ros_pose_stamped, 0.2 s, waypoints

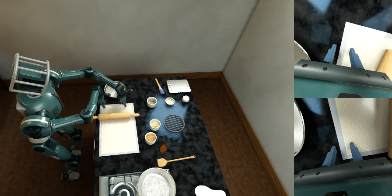R 439 158 15, 21 -1 -98, 1 -100 1, 40. L 624 159 15, 21 -1 -98, 1 -100 1, 39. Base. Camera 554 -949 1452, 15 62 -77, 99 -14 8
right_pose: {position: {x: 0.4391, y: 0.1581, z: 0.0146}, orientation: {x: 0.994, y: 0.004, z: 0.107, w: 0.004}}
right_gripper: {position: 0.0400}
left_pose: {position: {x: 0.6239, y: 0.1594, z: 0.0147}, orientation: {x: 0.994, y: 0.003, z: 0.105, w: 0.003}}
left_gripper: {position: 0.0395}
base: {forward: 0.0000, left: 0.0000, turn_left: 0.000}

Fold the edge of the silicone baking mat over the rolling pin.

right_pose: {position: {x: 0.4403, y: 0.1576, z: 0.0057}, orientation: {x: 0.995, y: 0.004, z: 0.103, w: 0.000}}
right_gripper: {position: 0.0399}
left_pose: {position: {x: 0.6231, y: 0.1596, z: 0.0042}, orientation: {x: 0.995, y: 0.002, z: 0.097, w: -0.003}}
left_gripper: {position: 0.0398}
base: {forward: 0.0001, left: 0.0000, turn_left: 0.000}
